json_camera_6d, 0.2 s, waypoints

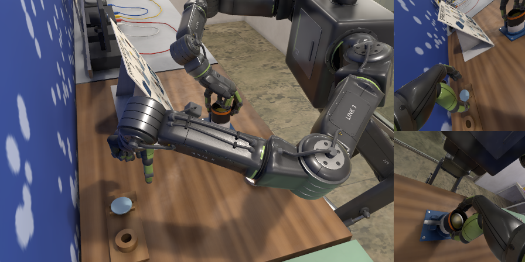R 75 -66 1004, 1 78 62, 99 7 -10, 51, tips 15 12 124, 24 78 125, 6 79 125, -10 43 56, -22 42 50. L -121 76 721, 1 78 62, 48 54 -69, 66, tips 15 -6 124, 24 -87 126, 7 -88 125, -10 -40 66, -21 -39 59. Base. Camera 658, 0 -78 -62
{"right": {"position": [0.075, -0.066, 1.004], "rotation": [0.123, -0.618, 0.776, 0.992, 0.071, -0.101], "gripper": 0.051, "thumb": [0.015, 0.012, 0.124], "index": [0.024, 0.078, 0.125], "middle": [0.006, 0.079, 0.125], "ring": [-0.010, 0.043, 0.056], "little": [-0.022, 0.042, 0.050]}, "left": {"position": [-0.121, 0.076, 0.721], "rotation": [0.878, -0.302, 0.371, 0.478, 0.542, -0.691], "gripper": 0.066, "thumb": [0.015, -0.006, 0.124], "index": [0.024, -0.087, 0.126], "middle": [0.007, -0.088, 0.125], "ring": [-0.010, -0.040, 0.066], "little": [-0.021, -0.039, 0.059]}, "base": [0.000, 0.000, 0.000]}

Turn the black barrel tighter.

{"right": {"position": [0.075, -0.065, 1.004], "rotation": [0.277, -0.594, 0.756, 0.961, 0.165, -0.223], "gripper": 0.037, "thumb": [0.017, 0.033, 0.121], "index": [0.023, 0.068, 0.124], "middle": [0.006, 0.069, 0.123], "ring": [-0.010, 0.044, 0.056], "little": [-0.021, 0.041, 0.051]}, "left": {"position": [-0.121, 0.076, 0.722], "rotation": [0.878, -0.302, 0.371, 0.478, 0.541, -0.691], "gripper": 0.067, "thumb": [0.015, -0.007, 0.124], "index": [0.024, -0.087, 0.126], "middle": [0.007, -0.088, 0.125], "ring": [-0.010, -0.041, 0.066], "little": [-0.021, -0.039, 0.059]}, "base": [0.000, -0.001, 0.000]}
